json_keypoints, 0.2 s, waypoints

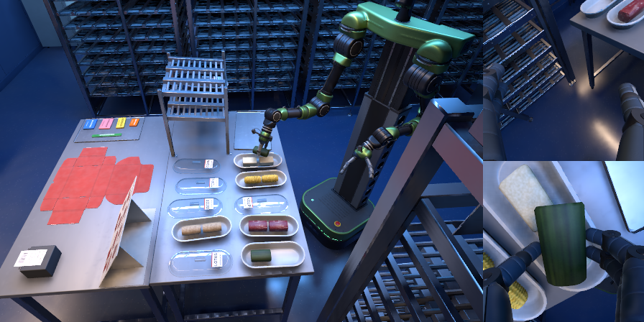R 610 -249 103, 5 -13 -99, -85 -52 2, 48, tips 0 -33 145, 12 32 147, -12 32 147. L 380 249 204, 73 46 -51, 32 -88 -35, 126, tips 0 75 145, 12 -74 147, -12 -74 147. Base. Camera 1433 799 1289, -39 -60 -69, -84 54 0
{"right": {"points": [603.8, -233.2, 221.7, 639.4, -230.7, 102.1, 581.2, -266.4, 103.6], "thumb": [0.0, -33.1, 145.2], "index": [11.5, 32.3, 146.7], "middle": [-11.5, 32.2, 147.0]}, "left": {"points": [292.9, 193.9, 264.6, 403.6, 184.8, 178.6, 357.0, 313.7, 229.1], "thumb": [0.0, 75.2, 145.4], "index": [11.5, -74.1, 146.5], "middle": [-11.5, -74.1, 146.5]}, "base": [0.0, 0.0, 0.000]}

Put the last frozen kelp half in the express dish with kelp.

{"right": {"points": [626.9, -199.4, 221.9, 657.1, -203.8, 102.8, 608.6, -226.5, 103.3], "thumb": [0.0, -25.2, 144.0], "index": [11.5, 25.5, 145.8], "middle": [-11.5, 24.5, 145.8]}, "left": {"points": [292.7, 194.1, 264.5, 403.5, 185.0, 178.6, 356.8, 314.0, 229.0]}, "base": [-0.1, -0.1, 0.000]}
